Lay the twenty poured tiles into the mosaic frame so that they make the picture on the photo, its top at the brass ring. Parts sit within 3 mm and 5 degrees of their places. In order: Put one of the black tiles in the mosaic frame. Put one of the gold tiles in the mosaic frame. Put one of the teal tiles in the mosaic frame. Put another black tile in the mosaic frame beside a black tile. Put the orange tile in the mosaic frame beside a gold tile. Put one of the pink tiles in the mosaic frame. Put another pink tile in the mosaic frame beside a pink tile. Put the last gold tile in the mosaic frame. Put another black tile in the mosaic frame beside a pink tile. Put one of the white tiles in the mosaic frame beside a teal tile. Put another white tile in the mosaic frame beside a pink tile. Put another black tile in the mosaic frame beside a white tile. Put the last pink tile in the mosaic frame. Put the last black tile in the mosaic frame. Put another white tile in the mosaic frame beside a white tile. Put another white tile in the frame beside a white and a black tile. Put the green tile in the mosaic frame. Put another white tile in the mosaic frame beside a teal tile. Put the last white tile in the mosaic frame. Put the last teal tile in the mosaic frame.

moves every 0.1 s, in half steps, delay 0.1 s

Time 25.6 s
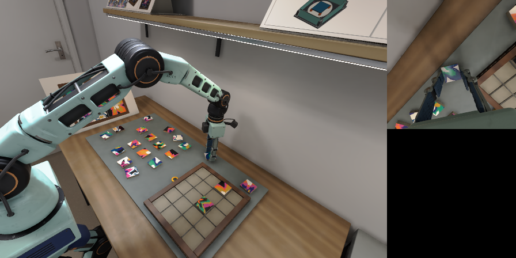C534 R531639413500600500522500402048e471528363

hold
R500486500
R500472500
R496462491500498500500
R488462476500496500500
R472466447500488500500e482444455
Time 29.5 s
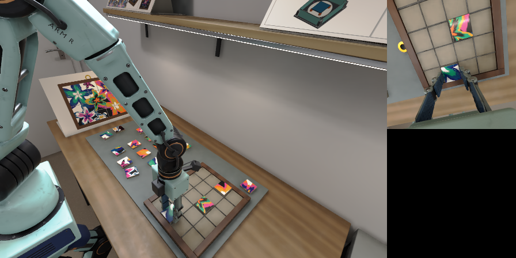C534 R491637338500600500570500428048e448492321

R500502500500500500510
hold
hold
hold
hold
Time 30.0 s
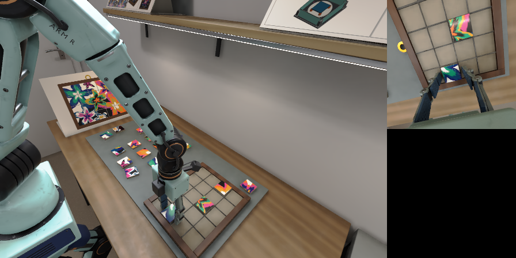C534 R491637338500600500570500428063e448492321

hold
hold
R500490500
R500480502
R494474510
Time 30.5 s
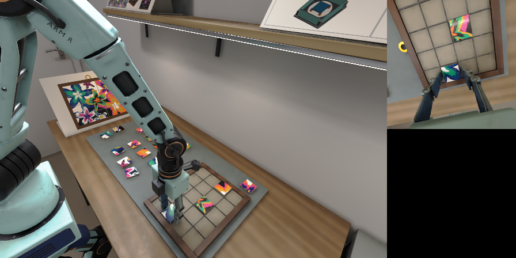C534 R491636338500600500570500428058e447492321

R487472520
R468474545
R452478572e468486521
R439488592
R432496598
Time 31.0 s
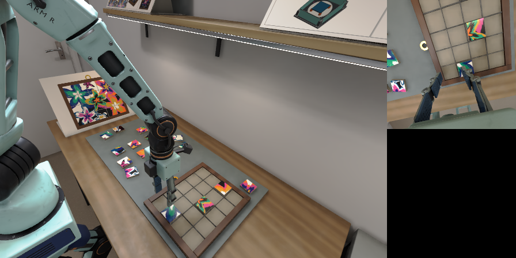C534 R483629351501600500570499428058e439488324

R431500602
R431500602
R429500603
R429500603
R431500602502498501500
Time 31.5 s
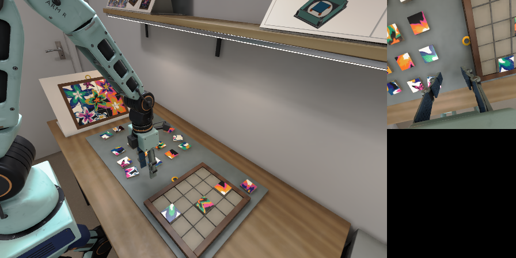C534 R464628379501600499570499428058e434488335

R432500604
R431502602
R431502602
R431500602
R429500603500498502500e501526560
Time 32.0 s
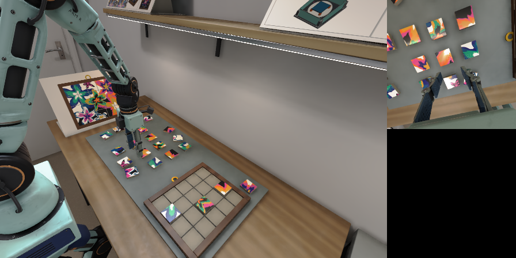C534 R445629407501600500570499429058e432491350

R429500603
R432500604
R431500602
R431502602
R431506602
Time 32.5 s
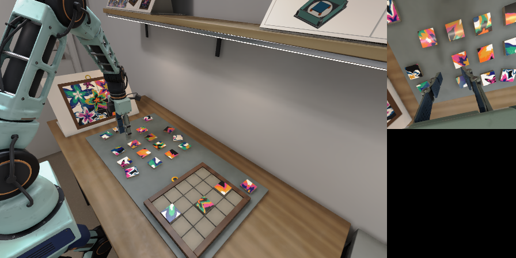C534 R428628433500600499571499429058e430500368

R433510600
R442514587
R454518570502498500500
R472518542
R487516520
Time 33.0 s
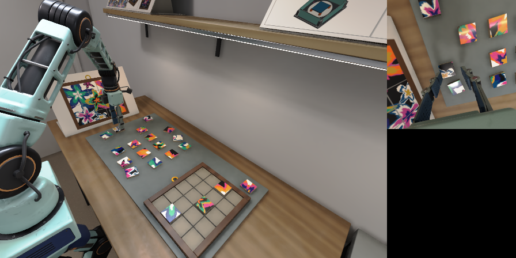C534 R411632458501600499571499430058e423513386

R496510507
R499508502
hold
hold
hold
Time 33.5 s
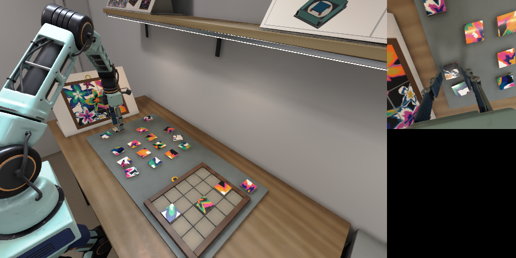C534 R410634460501600500571499430058e421516389

hold
hold
R500512500
R500524498
R500524498
R502514500
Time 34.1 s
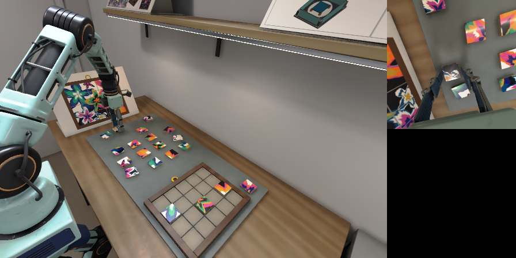C534 R409638460500600500571500430058e422517389

hold
R500502500
R500500500500500500482
hold
hold
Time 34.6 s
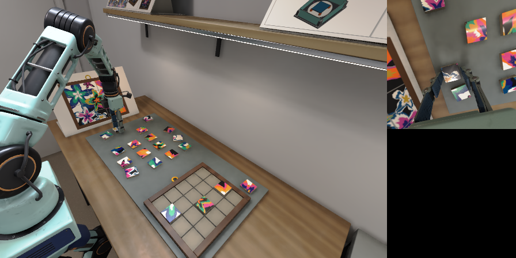C534 R410639460500600500571500430051e422517390

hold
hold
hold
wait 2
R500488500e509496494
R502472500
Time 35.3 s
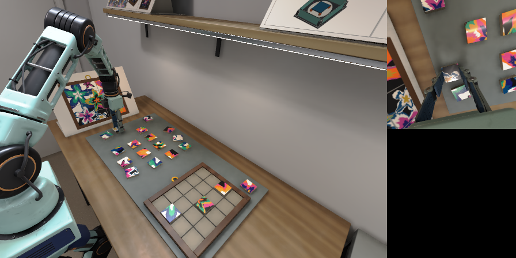C534 R410639460500600500571500430048e422517390

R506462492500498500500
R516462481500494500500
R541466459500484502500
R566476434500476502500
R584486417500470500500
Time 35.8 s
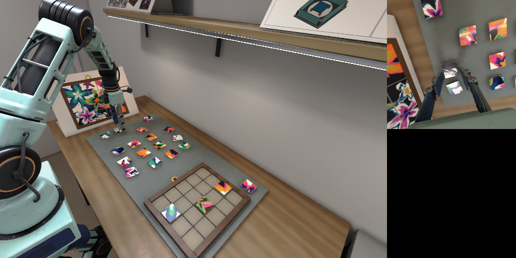C534 R413631457501600500574500433049e425511383

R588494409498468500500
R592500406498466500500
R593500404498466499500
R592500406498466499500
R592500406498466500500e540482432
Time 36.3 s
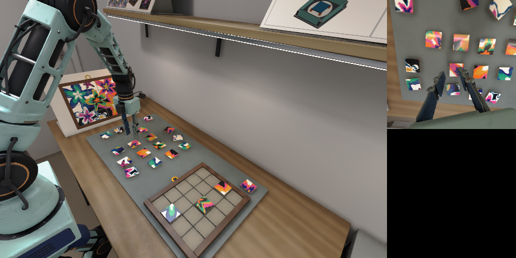C534 R439628430500600501592500460040e437500364

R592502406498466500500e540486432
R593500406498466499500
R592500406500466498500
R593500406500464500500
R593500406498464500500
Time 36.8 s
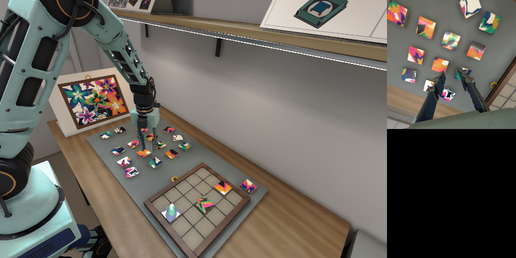C534 R461628407500600501599500488040e446495345

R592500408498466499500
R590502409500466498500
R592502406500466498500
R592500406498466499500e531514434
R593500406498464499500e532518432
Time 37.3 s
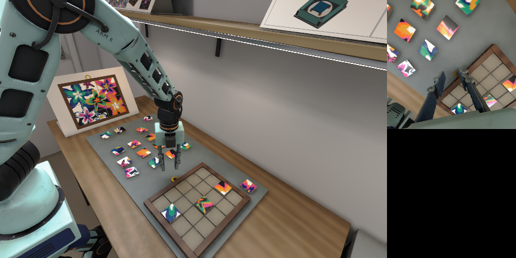C534 R489629379500600501597500524040e454496328

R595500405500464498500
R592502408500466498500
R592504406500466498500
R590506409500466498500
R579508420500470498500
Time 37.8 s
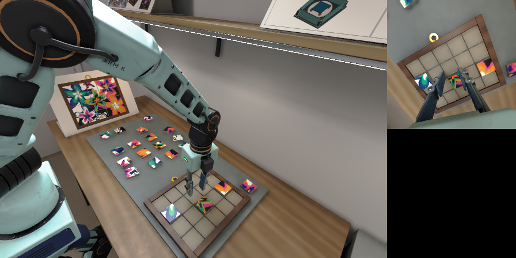C534 R515629353500600501584499555040e462503310

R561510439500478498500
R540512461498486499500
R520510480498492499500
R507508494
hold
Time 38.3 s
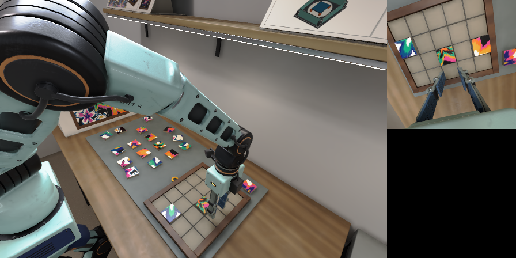C534 R529631338500600500572500570040e468510301

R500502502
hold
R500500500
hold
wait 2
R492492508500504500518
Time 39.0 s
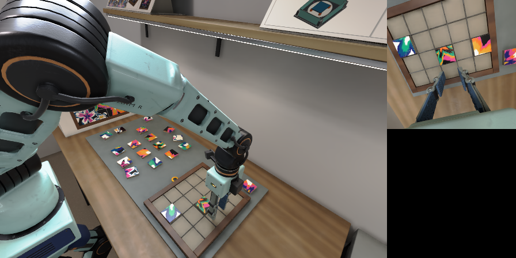C534 R529632338501600500572499570040e469510301

R482486519500508500500
R459484541500514500500
R436488564500524502500
R418492583500530502500e473468548
R411496589500532500500e473470555
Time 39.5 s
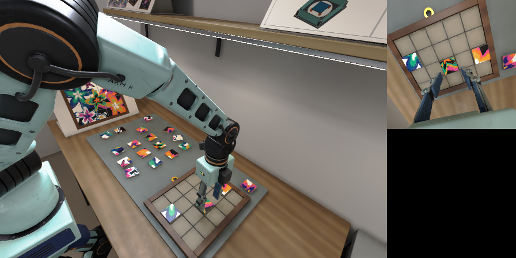C534 R521629347501600500580499561058e464505307

R410498591500534500500
R410500591500534502500
R410500591500534502500
R410500591500536502500
R412500593500534502500
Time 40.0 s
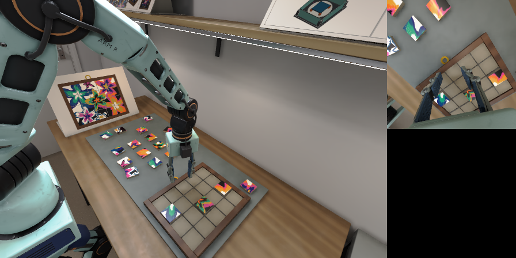C534 R496629372501600500595499533058e456497323

R412500591500534502500
R410500591500534502500
R408500592502534501500
R410500593502536500500e478504557
R410500593500536500500
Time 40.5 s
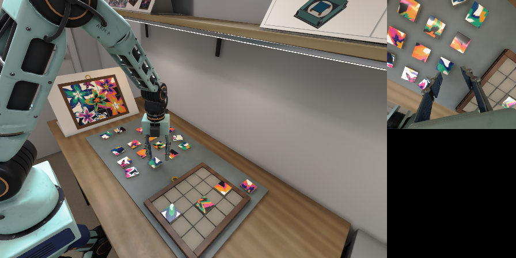C534 R471629397501600500600499500058e448495341

R410500591500534502500
R410500591500534502500
R408498594502534501500
R410500593502534500500
R410500593502534500500
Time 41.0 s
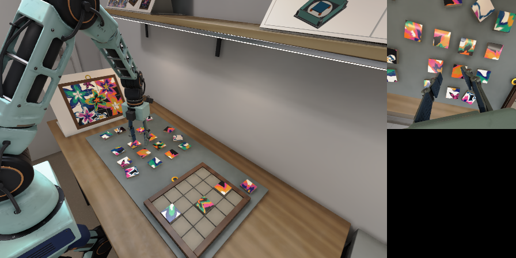C534 R449629420501600499596499471058e440499359

R410502591500534502500
R410506591500534502500
R413510588502534500500
R423516578502530500500
R439518561502522500500e473536548
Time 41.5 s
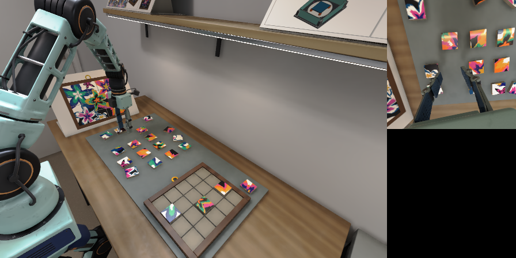C534 R422630448500600499579499439058e428507378

R464518538502514500500e487528530
R482516519502506501500e492516517
R494512508502502501500e497506505
R499506502
hold
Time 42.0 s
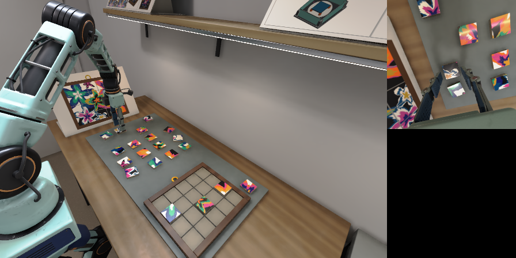C534 R412634458500600500571500430058e424514387

hold
hold
hold
hold
R500512500
R500524500
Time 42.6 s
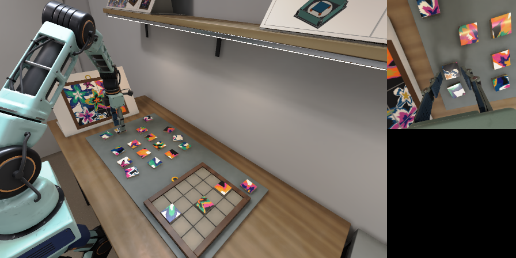C534 R412635457500600500571500430058e424514387

R500524500
R500514500
R500506500
hold
hold
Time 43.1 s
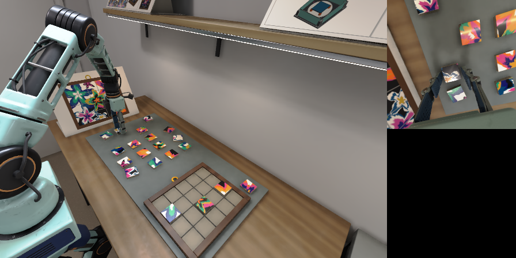C534 R412639457500600500571500430058e424516388

R500498500500500500482
hold
R500500500
hold
hold
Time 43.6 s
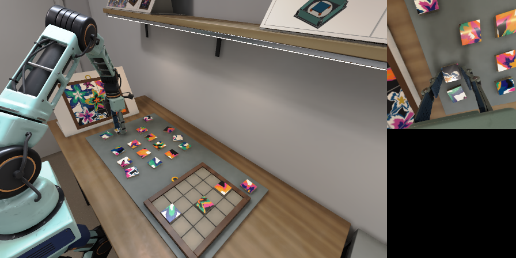C534 R412639457500600500571500430058e424516388

hold
hold
hold
hold
hold
R500486500
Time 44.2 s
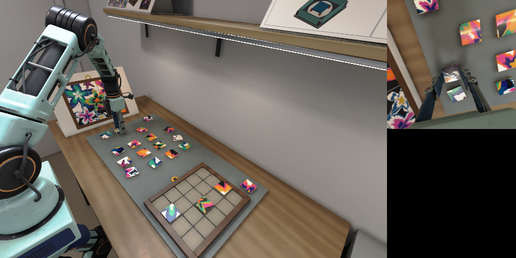C534 R412639457500600500571500430048e424516388

R502472500
R506464492500498500500
R518462481500494500500
R541466459500484500500
R566474436500476500500
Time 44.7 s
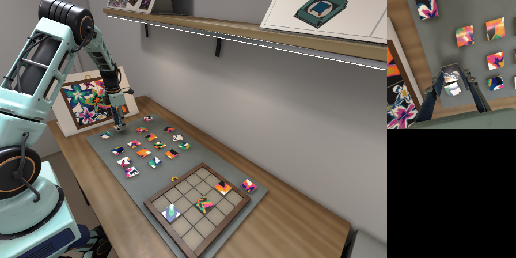C534 R415631454500600500574500433048e425512384

R580486419498470500500
R588494409498468500500
R590498407498466500500
R590500409498466500500e545476433
R588500409498466500500e543480433
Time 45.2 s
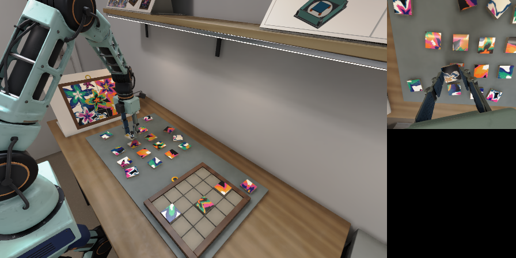C534 R438628431500600501590500457048e435501367

R592500406498466499500e536480433
R590500409500466498500
R590500409500466500500
R590500409498466500500
R590500407498466499500
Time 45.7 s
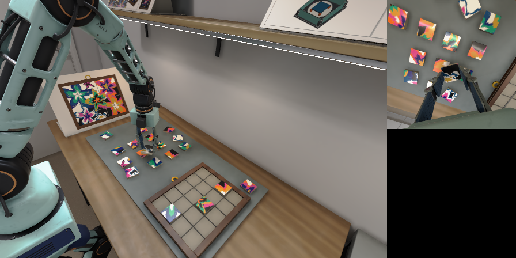C534 R460628408500600501599500485048e445496348

R590500409500464498500
R590500409500464498500
R588500409498466500500
R588500409498466500500
R590500409500466498500e529514435
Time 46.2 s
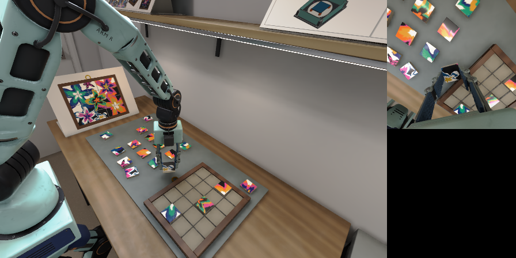C534 R488628380500600500598500522048e453496331

R592500408500466498500
R588502409500466498500
R589502411500466498500
R589502411500466498500
R587506412500466498500
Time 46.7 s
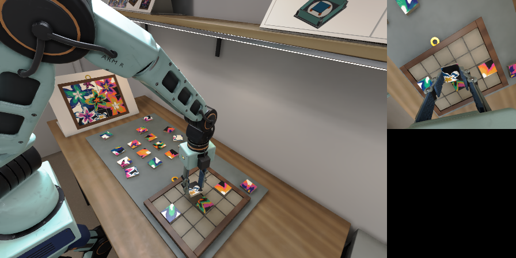C534 R513629355500600501586500552048e461501313

R577510420500470498500
R560512437500476498500
R538510463500486498500
R518510483498494499500
R507508494498498499500
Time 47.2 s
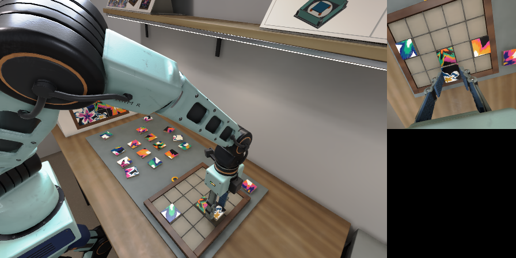C534 R529631338500600501573499569048e468509301

hold
R500502500
hold
hold
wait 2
R498508500
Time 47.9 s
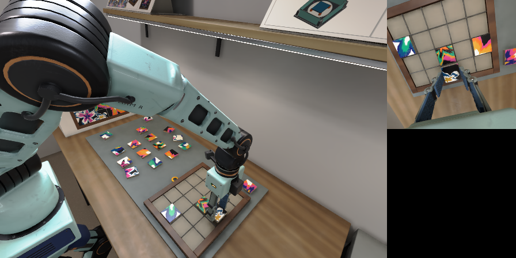C534 R529632338501600500572500569048e469510301

R498514499
R498516499
R500514498
R500510500
R500506500
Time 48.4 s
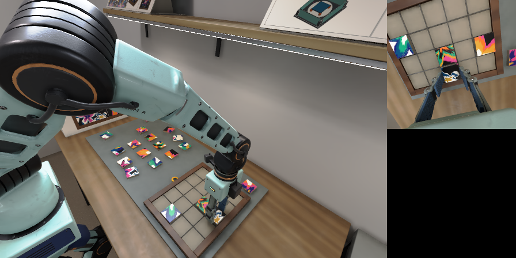C534 R529636337500600500572500569048e470511301

hold
hold
hold
R500502500500500500514
R500502500500500500510
R500500500
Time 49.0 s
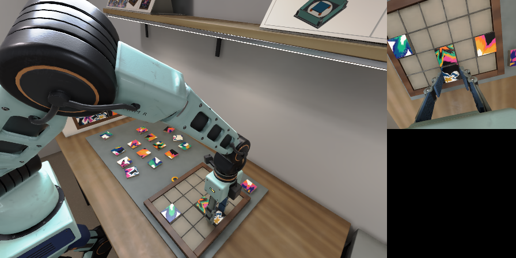C534 R529637337501600500572500569052e470512301

hold
hold
hold
R500492500
R499482502
R492474508e486488495
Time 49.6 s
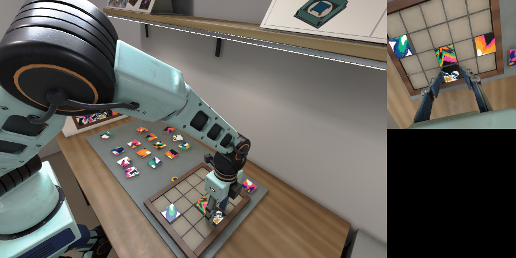C534 R529635337501600500572500569058e470511301

R484472517
R460474539500498500500
R438482563
R421488580500498500500
R415494586500498500500
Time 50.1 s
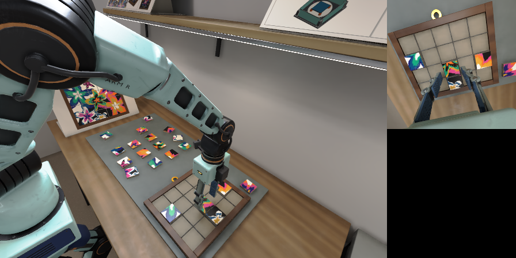C534 R518629348501600500571499570058e465505305

R411498587
R409500589500498502500
R411500589500496502500
R413500588
R411500589500498502500e490494550
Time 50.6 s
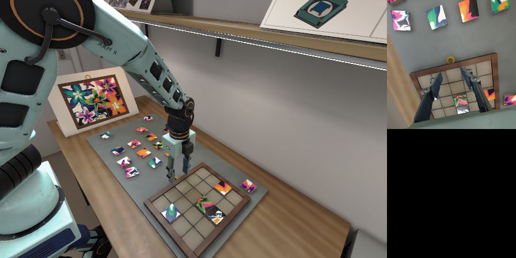C534 R494629373501600500570499572058e458498319

R411500589500496502500e492498550
R413502588e492500556
R413502588e491502560
R411506589500498500500e492508564
R416510583
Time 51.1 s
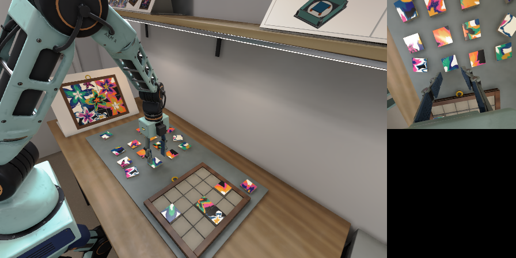C534 R470629397501600500568500573058e454497335

R426514575500498502500
R441518561502498501500
R464518538502498501500
R482516517
R493512506
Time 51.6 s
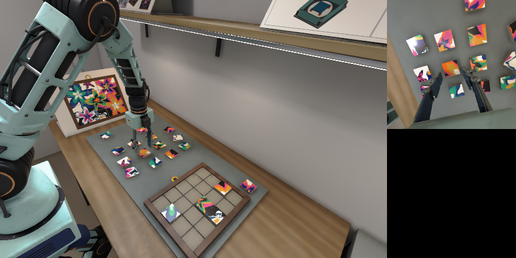C534 R454633413501600499567500574058e453502351

R499508502
hold
hold
hold
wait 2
R500512500
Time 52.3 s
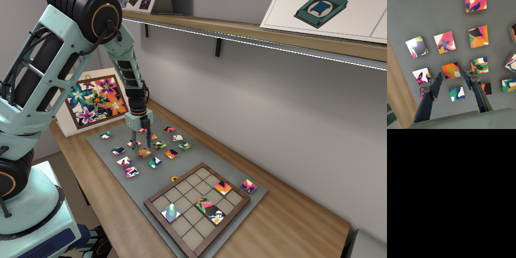C534 R453635414501600500567500574058e453503352

R500522500
R500522500
R500514500
hold
hold
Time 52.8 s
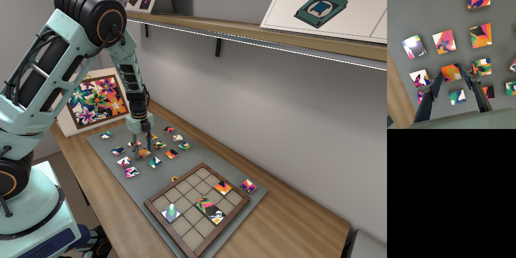C534 R453639414500600500567500574058e455505354

R500500500501500498482
hold
R500500500500498500500
hold
hold
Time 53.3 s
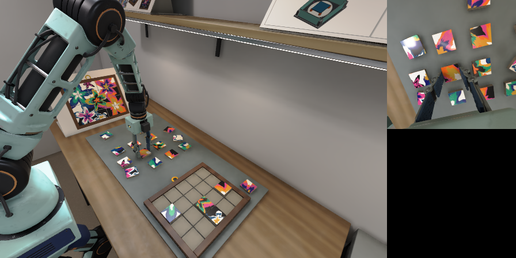C534 R453639414501600501567499574049e454504355

hold
hold
hold
R500486500
R500472498500502500500
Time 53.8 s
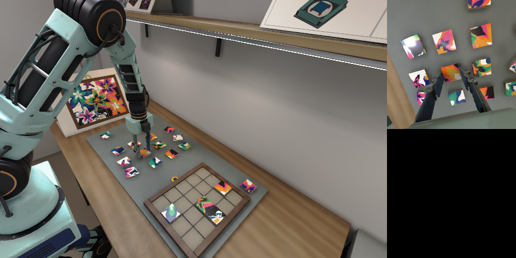C534 R453639414501600500566499575048e454504354

R505464495500508500500
R518464489500516500500
R540468477500538502500
R563476463500562502500
R581486452500576500500
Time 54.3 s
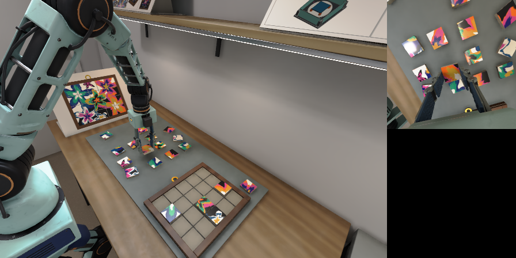C534 R460630410501600501581499558048e451499348

R586494449500582500500
R589498446500586500500
R587500447500586500500
R587500447500586500500e514504482
R589498446500586500500e516506483
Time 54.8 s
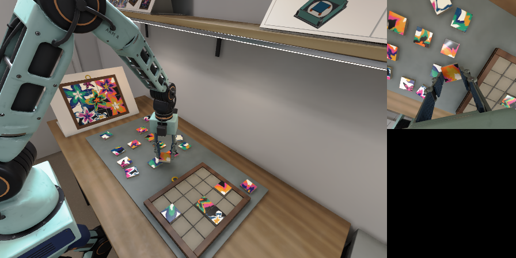C534 R483629396500600501598500482048e451497341

R589500446498586500500e518508489
R586500449498584499500
R587500447500586498500
R587500447500586498500
R587500447500584500500
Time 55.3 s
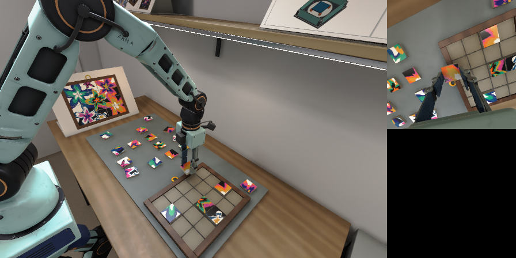C534 R507628381500600500554500416048e457500338

R589500446500586500500
R589500446500586498500
R589502446500586498500
R587504447500584498500
R586506449500582498500
